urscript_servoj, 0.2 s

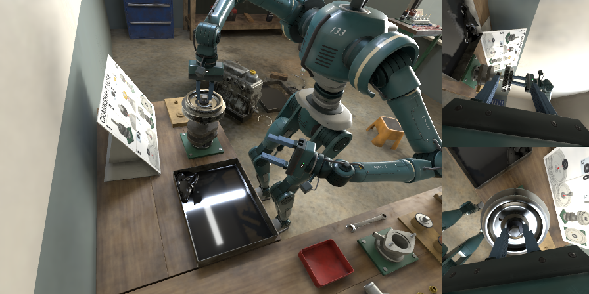R joints 111 3 -123 68 124 -71 158, 531 -10 239, 0 1 -100, 96 -27 0, 30. L joints -30 50 12 119 -36 29 -8, 415 266 222, 73 -68 0, -3 -2 100, 66. Torso joints 453. Base. Camera 766 668 699, -31 -64 -70, -93 34 11
servoj([1.9444, 0.0579, -2.1476, 1.1835, 2.1593, -1.2453, 2.7623]) # right
rq_move(186) # right
servoj([-0.5208, 0.8746, 0.2032, 2.0687, -0.6309, 0.4981, -0.1336]) # left
rq_move(102) # left
set_torso([0.453])
set_base([0.000, 0.000, 0.0000])

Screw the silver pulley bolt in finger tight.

servoj([1.9261, 0.0642, -2.1159, 1.1757, 2.1276, -1.2664, 2.5941]) # right
servoj([-0.5202, 0.8745, 0.2020, 2.0684, -0.6313, 0.4977, -0.1340]) # left
set_base([0.000, 0.000, 0.0001])
